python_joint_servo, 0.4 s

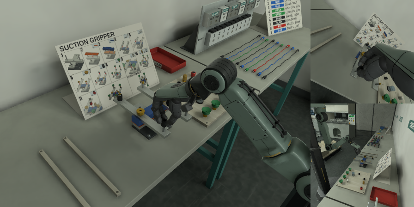R joints 55 -2 127 -6 -87 8, 338 -380 134, 2 -3 -100, 41 -91 4, 9, tips 20 42 148, 31 71 150, 8 69 150, -13 51 67. Torso joints 749. Base. Camera 611 143 669, -32 -71 -62, -93 36 6
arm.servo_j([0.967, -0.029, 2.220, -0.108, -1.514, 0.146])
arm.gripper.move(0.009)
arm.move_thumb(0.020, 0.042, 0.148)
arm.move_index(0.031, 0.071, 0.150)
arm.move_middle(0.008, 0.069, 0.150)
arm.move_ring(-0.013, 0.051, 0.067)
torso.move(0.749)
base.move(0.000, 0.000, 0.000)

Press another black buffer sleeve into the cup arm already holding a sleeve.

arm.servo_j([0.967, -0.039, 2.207, -0.108, -1.489, 0.148])
arm.gripper.move(0.000)
arm.move_thumb(0.022, 0.052, 0.145)
arm.move_index(0.029, 0.063, 0.147)
arm.move_middle(0.008, 0.065, 0.148)
